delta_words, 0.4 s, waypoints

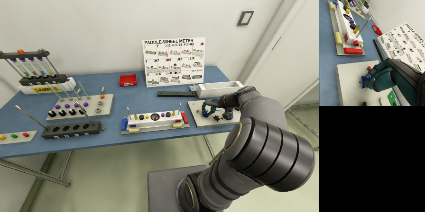R 249 484 398, 0 100 0, -62 0 78, 4, tips 13 31 105, 20 47 106, 5 48 105. Base. Head -7 47. Camera 530, 0 73 68, 100 0 0

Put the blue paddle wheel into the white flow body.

R left 5 up 43 near 1 tipaway 0 close 4t500509497i499494498m500495498 B500500500
